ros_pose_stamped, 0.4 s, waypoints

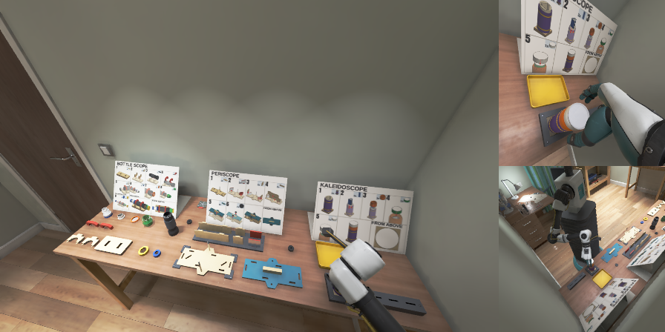R 307 -422 964, 0 0 -100, 41 -91 0, 77, tips 15 0 124, 24 92 125, 6 92 125, -10 41 60, -22 40 54. Base. Camera 77 -20 1573, 83 -15 -53, -18 -98 0
pose: {position: {x: 0.3074, y: -0.4220, z: 0.9642}, orientation: {x: -0.977, y: -0.212, z: 0.000, w: 0.000}}
gripper: {position: 0.0766}
thumb: {thumb_x: 0.0149, thumb_y: 0.0004, thumb_z: 0.1243}
index: {index_x: 0.0239, index_y: 0.0920, index_z: 0.1252}
middle: {middle_x: 0.0060, middle_y: 0.0921, middle_z: 0.1252}
ring: {ring_x: -0.0099, ring_y: 0.0413, ring_z: 0.0602}
little: {little_x: -0.0215, little_y: 0.0396, little_z: 0.0543}
base: {forward: 0.0000, left: 0.0000, turn_left: 0.000}

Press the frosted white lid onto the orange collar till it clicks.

pose: {position: {x: 0.3058, y: -0.4230, z: 1.0132}, orientation: {x: -0.977, y: -0.212, z: -0.003, w: 0.002}}
gripper: {position: 0.0756}
thumb: {thumb_x: 0.0152, thumb_y: 0.0019, thumb_z: 0.1243}
index: {index_x: 0.0239, index_y: 0.0922, index_z: 0.1251}
middle: {middle_x: 0.0060, middle_y: 0.0925, middle_z: 0.1253}
ring: {ring_x: -0.0099, ring_y: 0.0406, ring_z: 0.0644}
little: {little_x: -0.0218, little_y: 0.0399, little_z: 0.0570}
base: {forward: 0.0002, left: 0.0000, turn_left: 0.000}
